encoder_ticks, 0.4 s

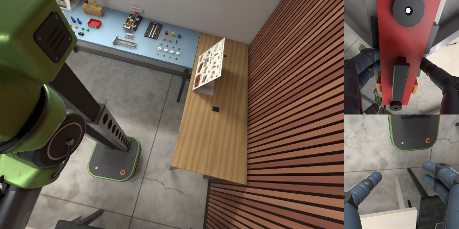R joints 7 -55 132 -32 -76 -92, 117 -259 166, -4 16 -99, -3 99 16, 62, tips 0 -40 145, 12 39 146, -12 39 146. L joints -12 59 84 23 -108 159, 694 54 628, 0 0 -100, 68 -74 0, 45, tips 0 32 145, 12 -29 146, -12 -32 147. Torso joints 838. Base. Camera 129 468 1069, -41 3 -91, -17 98 11
2125,1425,3546,1689,1187,1006,62,0,-40,145,12,39,146,-12,39,146,1917,2721,3009,2313,819,3852,45,0,32,145,12,-29,146,-12,-32,147,838,0,0,2048

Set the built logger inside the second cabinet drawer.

2134,1423,3545,1689,1195,1000,62,0,-41,145,12,38,147,-12,39,146,1916,2726,3011,2313,813,3855,30,0,7,137,12,-12,141,-12,-10,141,838,14,-3,2040
